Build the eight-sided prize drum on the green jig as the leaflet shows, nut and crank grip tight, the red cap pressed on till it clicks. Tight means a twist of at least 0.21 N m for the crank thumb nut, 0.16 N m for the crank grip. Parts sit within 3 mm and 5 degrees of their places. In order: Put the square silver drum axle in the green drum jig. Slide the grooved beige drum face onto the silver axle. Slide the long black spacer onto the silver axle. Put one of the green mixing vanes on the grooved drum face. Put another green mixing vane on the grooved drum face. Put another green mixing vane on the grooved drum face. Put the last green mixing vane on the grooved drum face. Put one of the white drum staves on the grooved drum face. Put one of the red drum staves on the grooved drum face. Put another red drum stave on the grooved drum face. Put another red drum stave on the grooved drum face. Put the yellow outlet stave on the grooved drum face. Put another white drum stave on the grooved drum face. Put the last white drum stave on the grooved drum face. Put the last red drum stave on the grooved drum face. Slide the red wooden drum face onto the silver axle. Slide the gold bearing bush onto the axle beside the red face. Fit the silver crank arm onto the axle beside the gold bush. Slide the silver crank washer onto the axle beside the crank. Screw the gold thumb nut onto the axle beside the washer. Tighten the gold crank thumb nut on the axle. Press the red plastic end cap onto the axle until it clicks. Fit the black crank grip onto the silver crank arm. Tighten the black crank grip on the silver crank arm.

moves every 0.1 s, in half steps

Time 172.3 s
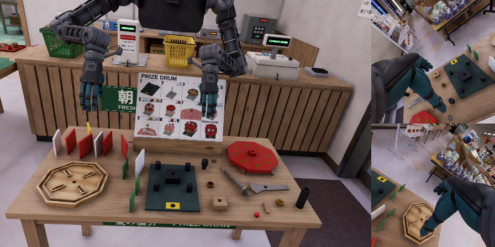C528 R431598460501600500506500400096t515488623i521606624m504606625r487607622e369556554 L529605484500600499494501600096t515512623i521394624m504394625r487393622e576586581

hold
R500506500 L500506500
R500518500e500518500 L500520500e500518500
R500538500e500536500 L500538500e500536500
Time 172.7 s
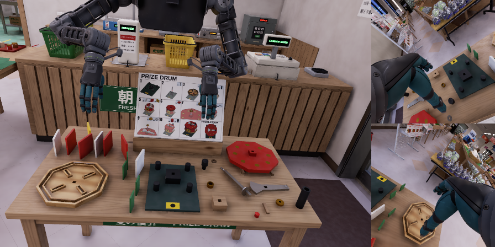C528 R431600460501600500506500400096t515488623i521606624m504606625r487607622e369557554 L529608484500600499494501600096t515512623i521394624m504394625r487393622e576587581

R500552500e500548500 L500552500e499548502
R500552500e502548501 L500552500e501546503
R500548500e502546501 L500548500e501544503
R497544501e500546500 L499556506e501546503
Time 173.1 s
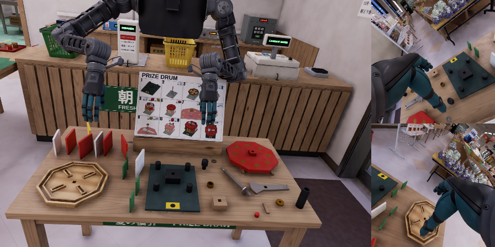C528 R431607460501600500506500400096t515488623i521606624m504606625r487607622e369565554 L529613483500600498494502600096t515512623i521394624m504394625r487393622e576594581

R493498500 L494500499499500502500
R497502501
hold
hold
hold
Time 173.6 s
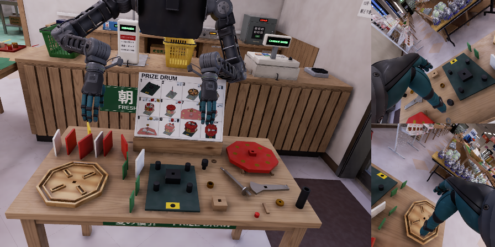C528 R431608460501600500506500400096t515488623i521606624m504606625r487607622e369565554 L529612483500600497494503600096t515512623i521394624m504394625r487393622e576594581

L499496502500500500500
L500490507
L501486510
L502488508
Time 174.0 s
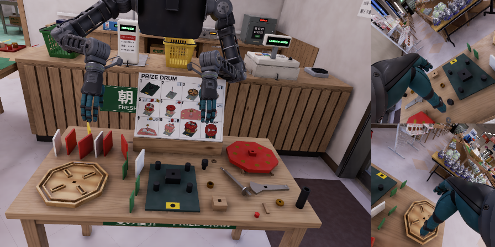C528 R430608460501600500506500400096t515488623i521606624m504606625r487607622e369565554 L529611484500600497494503600096t515512623i521394624m504394625r487393622e576594581

hold
hold
R500500500
hold
R500498500 L500496500
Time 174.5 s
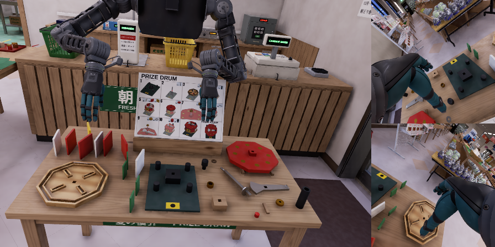C528 R430607460501600500506500400096t515488623i521606624m504606625r487607622e369564554 L529610484500600497494503600096t515512623i521394624m504394625r487393622e576594581

R500486500e500486500 L500486500e500486500
R500468500e500468500 L500468500e500468500
R501452498e500454500 L500452500e500454500
R500444500e499450497 L500444500e499452497
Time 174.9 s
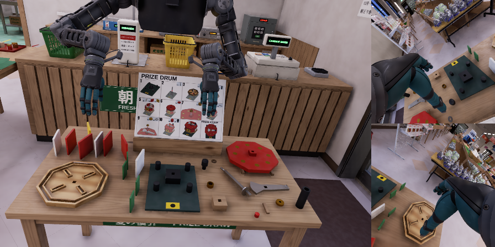C528 R431600460501600500506500400096t515488623i521606624m504606625r487607622e369559554 L529602484500600497494503600096t515512623i521394624m504394625r487393622e576588581

R500448500e500452500 L500448500e499454497
R500452500e500454500 L500452500e499454497
R500458500e500456500 L500458500e500456500
R500460500e500458500 L500460500e500456500
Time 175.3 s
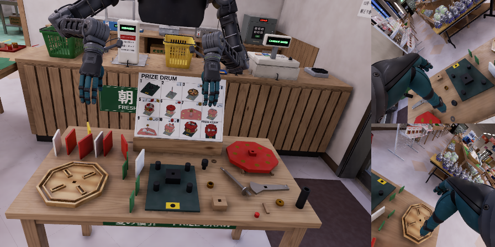C528 R431591460501600500506500400096t515488623i521606624m504606625r487607622e369549554 L529593484500600497494503600096t515512623i521394624m504394625r487393622e576579581

R500470500e501460503 L500470500e500458504
Le501472505
L500498500
hold
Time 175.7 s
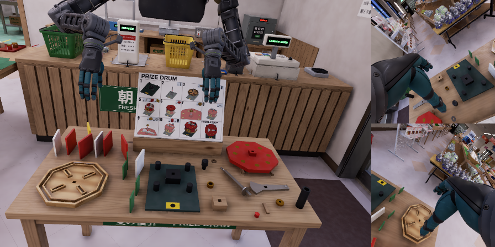C528 R431587460501600500506500400096t515488623i521606624m504606625r487607622e369544554 L529590484500600497494503600096t515512623i521394624m504394625r487393622e576573582

hold
hold
hold
B503500500
B511500500
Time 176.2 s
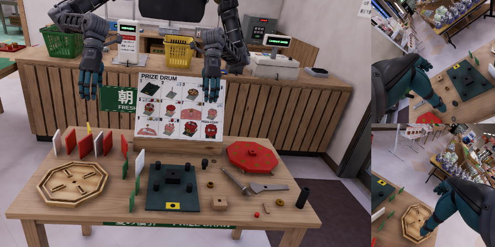C528 R431587460501600500506500400096t515488623i521606624m504606625r487607622e369544554 L529590484500600497494503600096t515512623i521394624m504394625r487393622e576573581

B523500500
B535500500
B546500499
R499498497 B555499499
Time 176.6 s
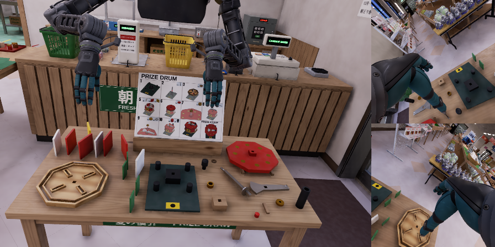C528 R431587450501600500506500400096t515488623i521606624m504606625r487607622e370544542 L530590474500600497494503600096t515512623i521394624m504394625r487393622e577573569

B563499499
B568500500
B570500500
B570500500
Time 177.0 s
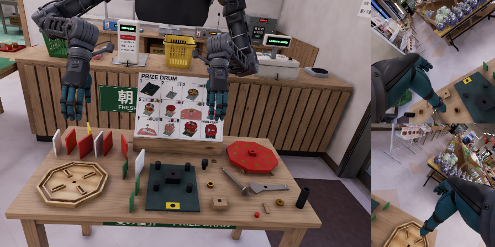C528 R432587421501600499506499400096t515488623i521606624m504606625r487607622e371544515 L531589445500600497494503600096t515512623i521394624m504394625r487393622e578573542

B567500499
B563500499
B557500500
B548500500
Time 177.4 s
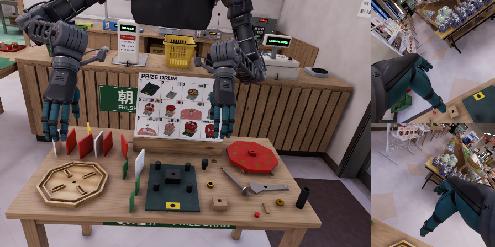C528 R433587395501600500505500400096t515488623i521606624m504606625r487607622e372544489 L532589418500600497494503600096t515512623i521394624m504394625r487393622e580573515

B538500500
B526500499
B514500500
hold
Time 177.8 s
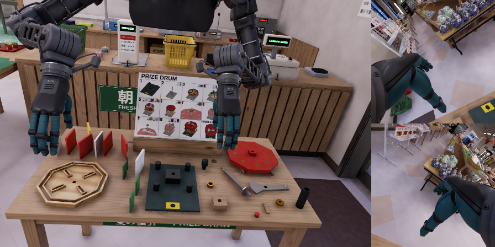C528 R434587382501600500505499400096t515488623i521606624m504606625r487607622e373544477 L533589406500600497495503600096t515512623i521394624m504394625r487393622e580573503

hold
hold
hold
hold
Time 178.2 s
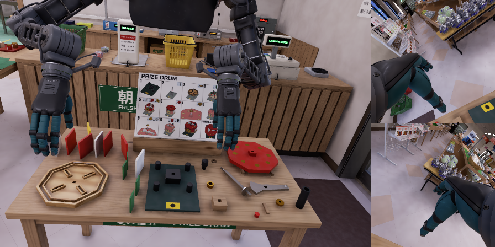C528 R434587383501600500505500400096t515488623i521606624m504606625r487607622e373544477 L533590407500600497494503600096t515512623i521394624m504394625r487393622e580573504

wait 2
Lr500502501
Li501500500m501500500r500525500
Li502500500m502500500r501555484
Li502500500r502559458
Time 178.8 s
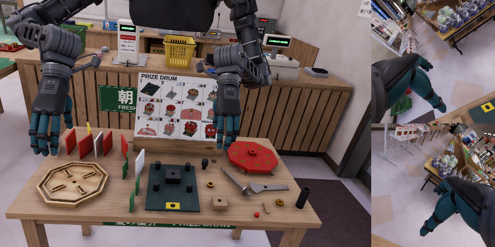C528 R434587383501600500505500400096t515488623i521606624m504606625r487607622e373544477 L533590407500600497494503600096t515512623i522395624m505394625r488436614e580573504

Lr502537446
Lr501511464
Lr501502485
Lr501501496
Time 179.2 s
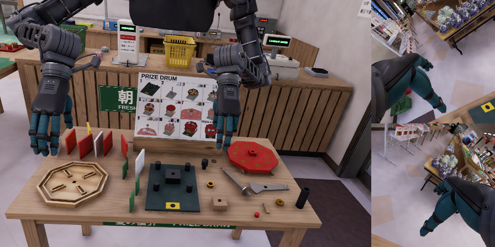C528 R434587383501600500505500400096t515488623i521606624m504606625r487607622e373544477 L533590407500600497494503600096t515512623i523394624m506394625r490460568e580573504

L500498500t500494501i500509501m500507500
L500492500t500488501i500515501m500512500
L500486500t500487501i501514500m500512500
L500488500t500487500i501511500m500512500
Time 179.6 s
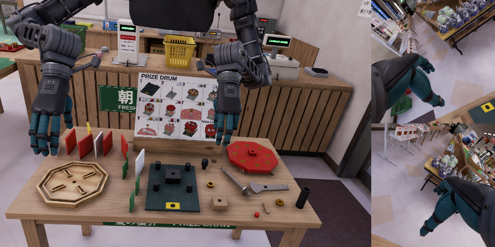C528 R434587383501600500505500400096t515488623i521606624m504606625r487607622e373544477 L533588407500600497494503600076t515500624i524410625m506406625r490460567e580573503

Lt500488500i500512500m500512500
Lt500487500i500513500m500512500
Lt500488500i500506500m500512500
Lt500496500i500505500m500505500
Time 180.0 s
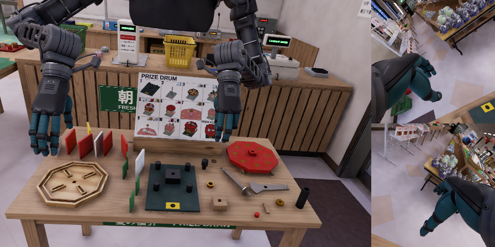C528 R434587383501600500505500400096t515488623i521606624m504606625r487607622e373544477 L533587407500600497494503600048t515485624i524422625m506421625r490460567e580573503

Lt500497500m500505500
L500506500500498500500t500501500i500501500m500501500
L501524503502494501500t500490499i500504500m500506499r500499498e503502506
L503552511504486500500t500498500i500501500m500501500r500500499e505502515
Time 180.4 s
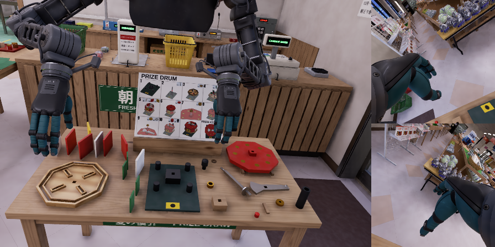C528 R434587383501600500505500400096t515488623i521606624m504606625r487607622e373544477 L533591407499600498492502600040t515480624i524426625m506425625r490460565e580573503

L507584520506478501500t501488498i499506499m500506498r500500498e511504525
L509614533506472501500t500502500i500498500m501499500r500500501e512506535
L512640547505468499500i500498500e514506543
L516656563504466498500e516504549
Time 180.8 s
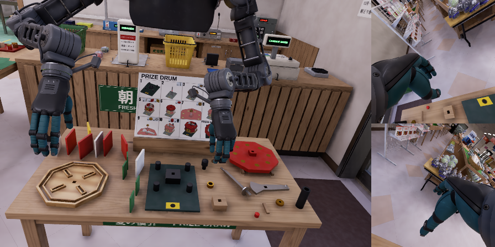C528 R434587383501600500505500400096t515488623i521606624m504606625r487607622e373544477 L535615414500600502472498596039t515480624i523425625m507425625r490460566e582574510

L521664579502466497500e518502552
L525664596499468497500e520500553
L528656607499472497500e518498552
L527640611498478499500e517496550
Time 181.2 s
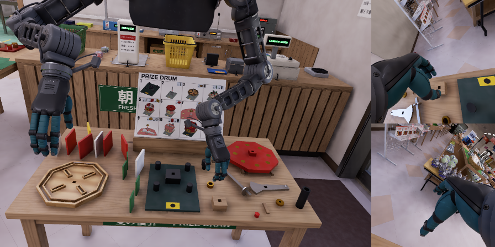C528 R434587383501600500505500400096t515488623i521606624m504606625r487607622e373544477 L540647434501600502452499588041t515481624i523425625m507425625r490460566e586575520

L526618610497484501500e515496546
L523596599497488501500e514494539
L518572580497492501500e511496529
L512546554e508496518
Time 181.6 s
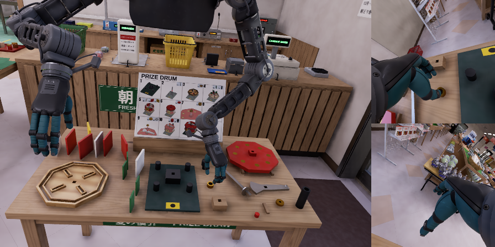C528 R434587383501600500505500400096t515488623i521606624m504606625r487607622e373544477 L544665452500600500446501584041t515481624i523425625m507425625r490460566e589574528

L507522527500498500500
L502506508
hold
hold
hold
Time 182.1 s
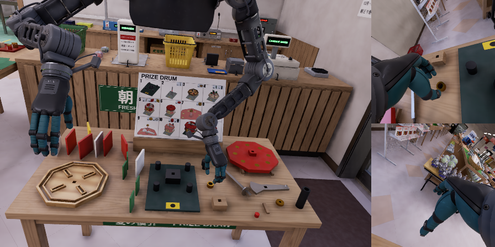C528 R434587383501600500505500400096t515488623i521606624m504606625r487607622e373544477 L544667454500600500445500584041t515481624i523425625m507425625r490460566e589573530

L499510497
L499522497
L499532497
L501536498
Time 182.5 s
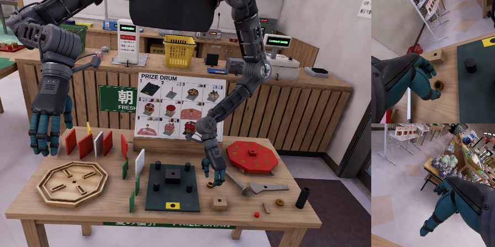C528 R434587383501600500505500400096t515488623i521606624m504606625r487607622e373544477 L544672454500600500445500584041t515481624i523425625m507425625r490460566e587574529

L501534498
L500528500
hold
hold
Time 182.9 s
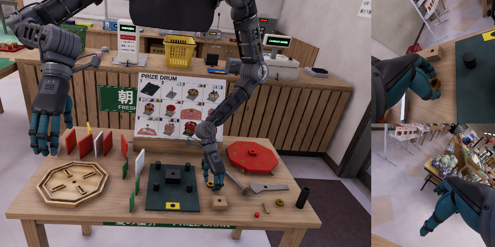C528 R434587383501600500505500400096t515488623i521606624m504606625r487607622e373544477 L544676454500600500445500584041t515481624i523425625m507425625r490460566e584576528

L500500500
Lt500495500i500504500m500504500
hold
Li500504500m500504500
Lt500497500i500504500m500504500
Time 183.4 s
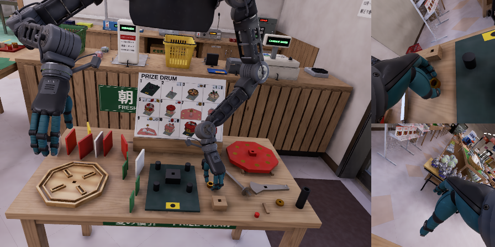C528 R434587383501600500505500400096t515488623i521606624m504606625r487607622e373544477 L544677454500600500445500584033t515477624i523429625m507429625r490460566e584576528

Lt500497500i500504500m500504500
Li500504500m500504500
Lt500497500i500504500m500504500
Lt500497500i500504500m500504500
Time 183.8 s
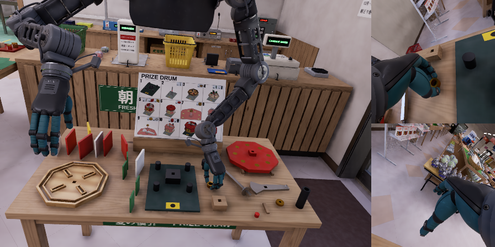C528 R434587383501600500505500400096t515488623i521606624m504606625r487607622e373544477 L544677454500600500445500584025t515474624i524434625m507434625r490460566e584576528

Lt500497500i500504500m500504500
Lt499500500i500501500m499500500
Lt500494499i500502499m499502499r500500499
Lt501489497i499504498m500504498r500500497
Lt502485496i499506498m500506498
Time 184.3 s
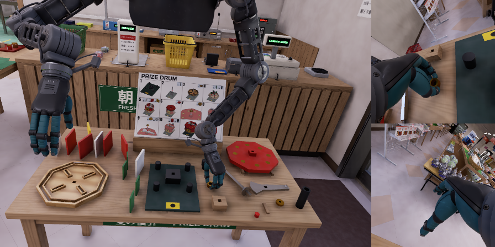C528 R434587383501600500505500400096t515488623i521606624m504606625r487607622e373544477 L544677454500600500445500584021t515472624i524436625m506435625r490460564e584576528

Lt501487497r500500497
Li499507499m500507498r500500497
hold
Lr500500497
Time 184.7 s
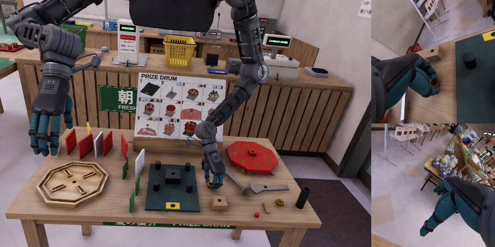C528 R434587383501600500505500400096t515488623i521606624m504606625r487607622e373544477 L544676454500600500445500584021t516472624i524436625m506436625r490460561e584576528

Lr500500497
hold
Lt500487496i499506498r500499498
L500492500
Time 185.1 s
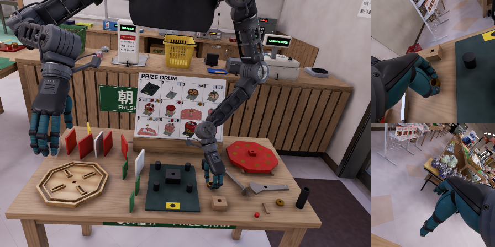C528 R434587383501600500505500400096t515488623i521606624m504606625r487607622e373544477 L544676454500600500445500584021t515472624i524436625m506436625r490459558e584576528

L502480501
L512466500r499499499
L523460500499498502500
L541472501e543476506
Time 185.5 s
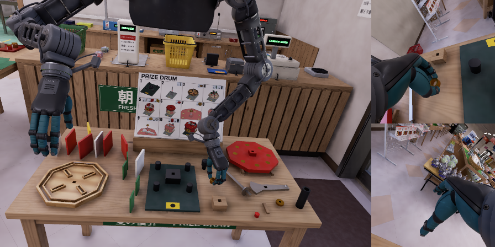C528 R434587383501600500505500400096t515488623i521606624m504606625r487607622e373544477 L547670454499600499445500583021t515472624i524436625m506436625r490458557e588574530

L552490503499498502500r500499499e542476504
L541508501
L521516500
hold
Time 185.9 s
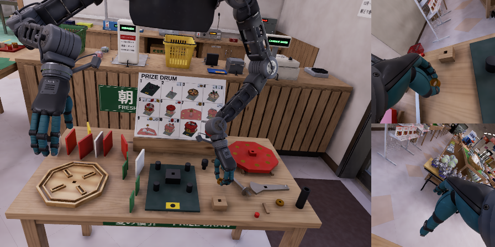C528 R434587383501600500505500400096t515488623i521606624m504606625r487607622e373544477 L554671454499600499444500583021t515472624i524436625m506436625r490457556e593571530

hold
L503500499
hold
hold
hold
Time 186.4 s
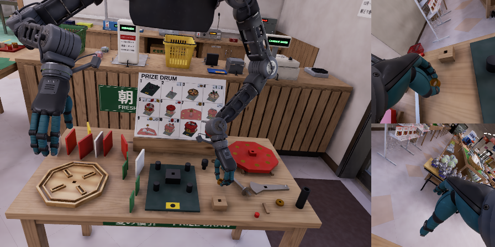C528 R434587383501600500505500400096t515488623i521606624m504606625r487607622e373544477 L554671454499600499444500583021t515472624i524436625m506436625r490457556e593571530

L499510502499500502500
L499520502496500502500
L499522502496500502500
L502518501
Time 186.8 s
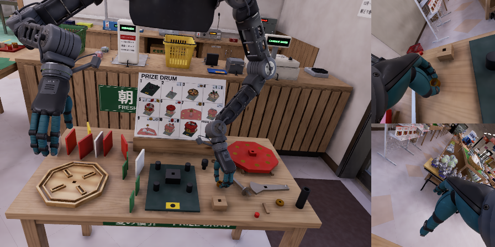C528 R434587383501600500505500400096t515488623i521606624m504606625r487607622e373544477 L554675454498600497444501583021t515472624i524436625m506436625r490457556e591572530

L501512498
L500510500
hold
hold
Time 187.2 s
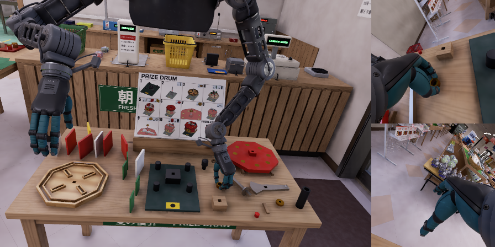C528 R434587383501600500505500400096t515488623i521606624m504606625r487607622e373544477 L554676454498600497444501583021t515472624i524436625m506436625r490457556e590573530

hold
hold
hold
L502502501
hold
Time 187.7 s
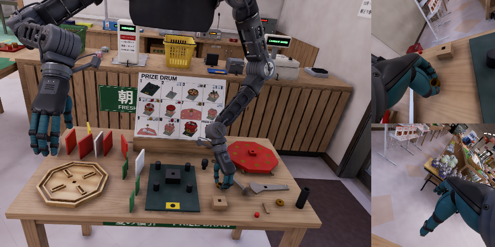C528 R434587383501600500505500400096t515488623i521606624m504606625r487607622e373544477 L554677454498600497444501583021t515472624i524436625m506436625r490457556e590573530

hold
L499504502
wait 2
L501504503t501490498i499504499m500505498
Lt500497499i500502499m500502499
Lt500501500i500499500m500499500
Lt500503500i500497500m500497500
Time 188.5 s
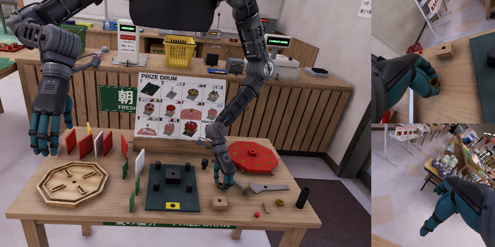C528 R434587383501600500505500400096t515488623i521606624m504606625r487607622e373544477 L555677455498600497444501583023t515473624i524435625m507435625r490457556e590573530

L499504502t500505500i500495500m500495500
Lt500509500i500490500m500490500r500502504
Lt500510500i500489500m500489500r500501505
Lt500510501i500490500m500490501r500501505
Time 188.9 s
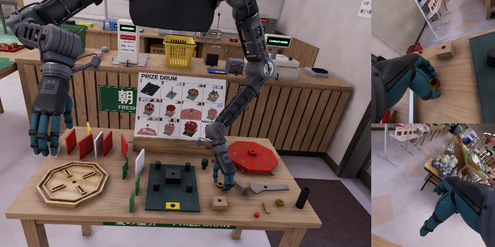C528 R434587383501600500505500400096t515488623i521606624m504606625r487607622e373544477 L555677455498600497444501583040t515481624i524425625m506425624r490458560e590573530

L500500500t500507501r500501506
L500488500i500498500
L500474500t500496500m500499500r500501504
L499464497t500487498i500504500m500504499r501500500
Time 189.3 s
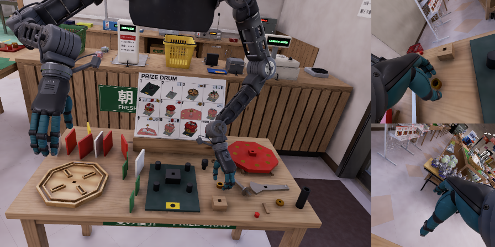C528 R434587383501600500505500400096t515488623i521606624m504606625r487607622e373544477 L555674455498600497444501583046t515483625i524422625m506422625r490460565e591572531

L499464497t501482498i499507500m500507499r500500497
L500476500t500499500i500501500m500501500r500500501
Lt500507501i500501500m500500501
Lt499509501
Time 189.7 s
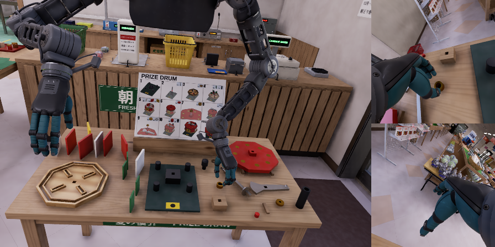C528 R434587383501600500505500400096t515488623i521606624m504606625r487607622e373544477 L555670455498600497444501583036t515477624i523425625m507425625r490460566e594570532

hold
hold
hold
hold
L498500499
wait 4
Lt500503501i500495502m499505498
